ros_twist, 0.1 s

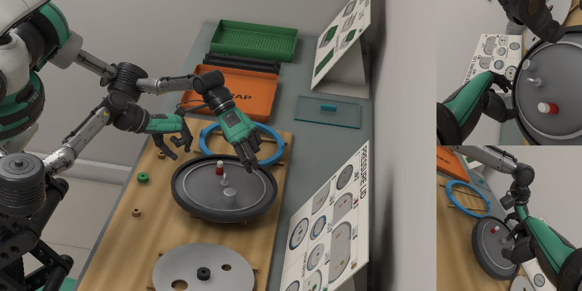R 494 -8 165, 40 6 -91, 74 57 36, 10, tips 15 28 124, 15 64 125, 6 44 74, -10 40 66, -21 39 60. L 655 44 127, 46 5 -89, -45 88 -18, 45, tips 15 -17 124, 24 -76 125, 6 -77 125, -10 -41 64, -21 -39 59. Base. Camera 781 -1453 1149, -11 83 -55, 98 17 6

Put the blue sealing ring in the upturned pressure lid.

right_twist: {linear: {x: -0.031, y: 0.269, z: -0.058}, angular: {x: 0.79, y: 0.24, z: -0.64}}
right_gripper: {position: 0.005}
right_thumb: {thumb_x: -0.012, thumb_y: -0.100, thumb_z: 0.035}
right_index: {index_x: -0.022, index_y: 0.096, index_z: 0.036}
right_middle: {middle_x: 0.000, middle_y: 0.005, middle_z: 0.023}
right_ring: {ring_x: 0.000, ring_y: 0.010, ring_z: 0.017}
right_little: {little_x: 0.005, little_y: 0.010, little_z: 0.013}
left_twist: {linear: {x: 0.066, y: 0.218, z: 0.007}, angular: {x: -0.70, y: 0.49, z: 0.96}}
left_gripper: {position: 0.045}
left_thumb: {thumb_x: 0.000, thumb_y: 0.000, thumb_z: 0.000}
left_index: {index_x: 0.000, index_y: 0.000, index_z: 0.000}
left_middle: {middle_x: 0.000, middle_y: 0.000, middle_z: 0.000}
left_ring: {ring_x: 0.000, ring_y: 0.010, ring_z: 0.011}
left_little: {little_x: 0.000, little_y: 0.000, little_z: 0.000}
cmd_vel: {linear: {x: 0.000, y: 0.000}, angular: {z: 0.00}}
